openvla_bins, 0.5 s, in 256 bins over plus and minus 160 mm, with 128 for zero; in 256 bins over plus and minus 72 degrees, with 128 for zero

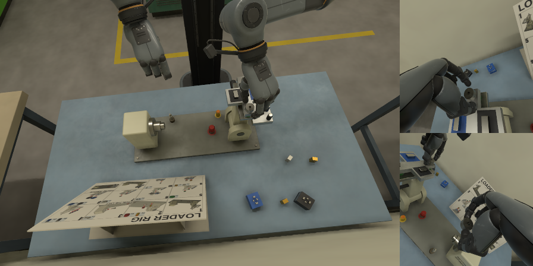R -109 -171 550, 5 40 92, 35 85 -39, 10, tips 18 28 108, 25 63 109, 6 45 64, -14 43 56. L 142 -74 539, 6 40 91, -51 -78 37, 21, tips 17 -21 123, 26 -72 125, 6 -44 75, -13 -40 67. Base. Camera 752, -5 -39 -92

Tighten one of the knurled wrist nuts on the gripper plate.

128 128 128 128 128 128 0 128 128 128 128 128 128 128 128 128 128 128 128 128 128 128 128 128 128 25 128 122 128 127 134 128 128 128 128 128 128 128 128 128 128
